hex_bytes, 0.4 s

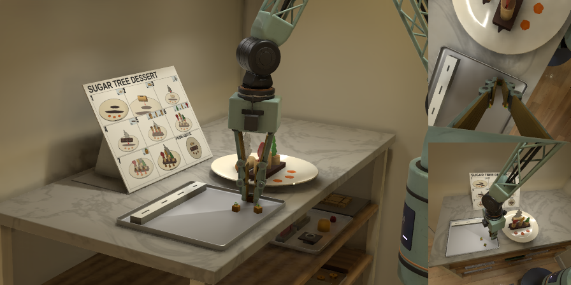R 114 575 1684, 0 100 0, 98 0 -21, 15. Base. Camera 608, 1 26 97, 100 -4 0

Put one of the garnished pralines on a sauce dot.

8318186AD8047FE79CEF2800800800
